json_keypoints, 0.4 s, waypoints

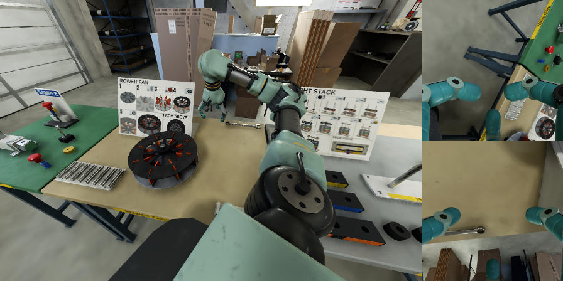R 411 -561 153, 10 -26 -96, 97 -20 16, 86, tips 0 -51 147, 45 26 147, -44 25 147. L 506 317 242, 54 -19 -82, 84 8 54, 30, tips 0 23 132, 20 -12 132, -20 -11 133. Base. Head -54 40. Camera 74 -69 492, 45 -62 -65, -81 -59 0
{"right": {"points": [398.1, -529.4, 267.9, 359.5, -550.1, 144.2, 461.8, -571.7, 161.3], "thumb": [0.0, -50.6, 146.7], "index": [44.7, 25.8, 146.6], "middle": [-43.9, 25.2, 146.7]}, "left": {"points": [440.5, 340.4, 339.8, 526.5, 318.9, 255.1, 484.8, 315.1, 228.4], "thumb": [0.0, 22.9, 132.4], "index": [19.7, -11.5, 132.2], "middle": [-20.0, -11.0, 132.8]}, "base": [0.0, 0.0, 0.000], "head": [-0.940, 0.704]}

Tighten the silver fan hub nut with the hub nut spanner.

{"right": {"points": [381.2, -612.5, 243.8, 347.4, -614.3, 121.4, 418.6, -656.1, 130.6], "thumb": [0.0, -38.5, 141.0], "index": [34.7, 20.2, 142.0], "middle": [-31.7, 18.5, 138.6]}, "left": {"points": [441.1, 341.1, 339.6, 527.1, 319.6, 255.0, 485.3, 315.8, 228.1], "thumb": [0.0, 23.7, 132.4], "index": [19.8, -11.6, 132.2], "middle": [-20.0, -11.1, 132.8]}, "base": [-0.2, -0.2, 0.001]}
